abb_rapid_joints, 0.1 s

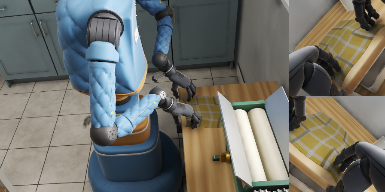R joints -6 42 -46 122 -14 -61 60, 312 -193 17, 1 0 -100, 100 8 1, 44, tips 17 18 123, 27 80 126, 6 78 125, -15 75 121. L joints 44 17 -103 106 -5 -77 87, 314 -26 16, 2 -1 -100, -94 34 -2, 41, tips 17 -18 124, 26 -76 125, 6 -76 124, -15 -75 121. Torso joints 346. Camera 278 -1169 1080, -9 74 -67, 99 2 -12
T_ROB_R: MoveAbsJ [-5.7,41.7,-45.6,122.1,-13.8,-60.7,59.9], vmax, fine, tool0;
T_ROB_R: g_MoveTo 44.4;
T_ROB_R: Set_thumb [16.9,18.3,123.5];
T_ROB_R: Set_index [26.5,80.0,125.8];
T_ROB_R: Set_middle [5.6,78.5,125.4];
T_ROB_R: Set_ring [-15.1,75.1,121.2];
T_ROB_L: MoveAbsJ [43.8,17.0,-102.9,105.8,-4.7,-76.9,86.7], vmax, fine, tool0;
T_ROB_L: g_MoveTo 40.9;
T_ROB_L: Set_thumb [17.1,-18.4,123.9];
T_ROB_L: Set_index [26.2,-75.7,124.6];
T_ROB_L: Set_middle [5.6,-75.9,124.4];
T_ROB_L: Set_ring [-15.1,-75.0,121.1];
Set_torso [345.6];

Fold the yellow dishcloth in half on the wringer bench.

T_ROB_R: MoveAbsJ [-13.3,39.7,-44.8,119.6,-30.7,-53.1,67.4], vmax, fine, tool0;
T_ROB_R: g_MoveTo 42.7;
T_ROB_R: Set_thumb [17.0,18.2,123.5];
T_ROB_R: Set_index [26.5,78.4,125.7];
T_ROB_R: Set_middle [5.6,76.9,125.8];
T_ROB_R: Set_ring [-15.4,74.9,121.2];
T_ROB_L: MoveAbsJ [39.5,18.6,-106.7,105.6,-20.4,-76.8,92.8], vmax, fine, tool0;
T_ROB_L: g_MoveTo 40.1;
T_ROB_L: Set_thumb [17.2,-18.4,123.9];
T_ROB_L: Set_index [26.1,-73.8,124.9];
T_ROB_L: Set_middle [5.6,-74.5,124.6];
T_ROB_L: Set_ring [-15.4,-74.8,121.1];
